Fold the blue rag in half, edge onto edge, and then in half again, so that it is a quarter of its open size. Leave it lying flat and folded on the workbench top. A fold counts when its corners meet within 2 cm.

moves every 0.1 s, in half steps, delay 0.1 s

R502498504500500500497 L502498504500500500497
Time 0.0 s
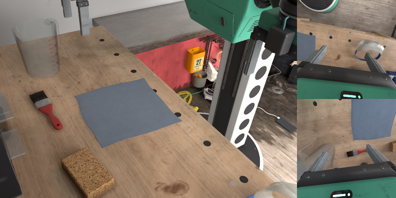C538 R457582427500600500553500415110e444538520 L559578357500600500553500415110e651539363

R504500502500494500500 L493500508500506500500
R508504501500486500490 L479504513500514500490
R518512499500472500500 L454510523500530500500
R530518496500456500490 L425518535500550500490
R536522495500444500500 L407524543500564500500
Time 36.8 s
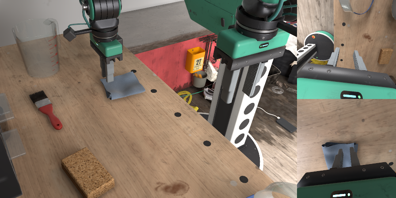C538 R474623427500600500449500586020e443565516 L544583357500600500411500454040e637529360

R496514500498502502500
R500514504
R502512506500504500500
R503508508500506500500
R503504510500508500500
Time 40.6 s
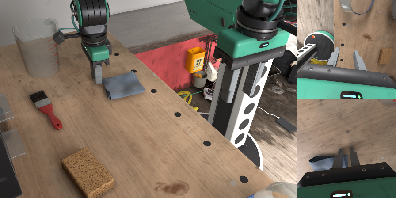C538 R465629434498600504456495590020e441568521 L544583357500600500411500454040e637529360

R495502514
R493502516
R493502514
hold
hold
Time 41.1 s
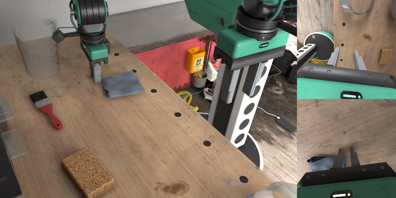C538 R464629436498600504456495590020e440568524 L544583357500600500411500454040e637529360

hold
R502502506
R503502508
R505502508
R506500506
R504492504
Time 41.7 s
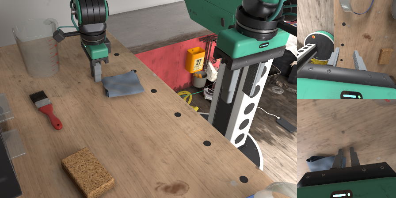C538 R465629437498600504456495590020e440568524 L544583357500600500411500454040e637529360

R504482504
R510468501
R520460497498500500500
R533460492494500498500e503476488
R541464489494500498500e503480486
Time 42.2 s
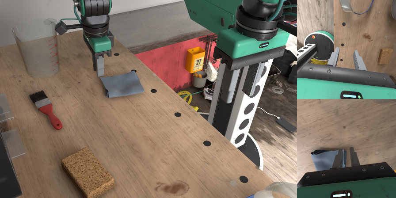C538 R468623436498600504456496590020e440565524 L544583357500600500411500454040e637529360

R537472491494500498500
R526482496
hold
R504496502
hold
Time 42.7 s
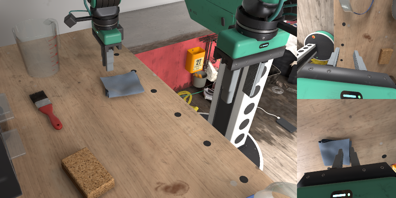C538 R474618434500600500456500590020e440562521 L544583357500600500411500454040e637528360

hold
R508500497498512500540
R515500493498528500540
R523502488500546500540
R527502484500560500540
R531502482500564500540
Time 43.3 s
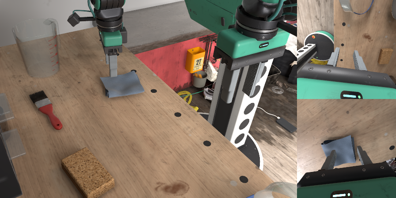C538 R478618432500600500480500598070e441563519 L544583357500600500411500454040e637528360

R531502482500566500524e512498467
R529506482500566500500
R529510482500562500500
R521518489500542500500
R510522497500520500500
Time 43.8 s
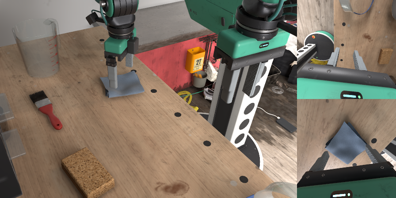C538 R486620426500600500536500593105e444564511 L544583357500600500411500454040e637528360

R502524502498508500500
R502522504
R502518506500504500500
R502514506500506500500
R502510506500506500500
